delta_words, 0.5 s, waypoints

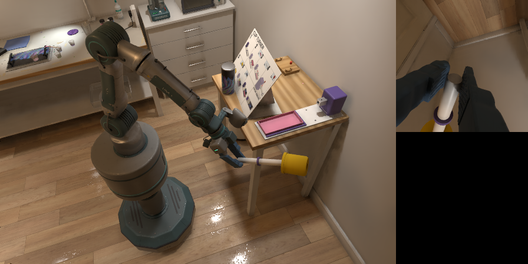R 84 833 575, 53 81 -24, 42 0 91, 19. Base. Camera 1843, -7 75 66, 100 10 0

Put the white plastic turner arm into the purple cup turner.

R left 1 up 120 tipaway 0 close 19 B500500500
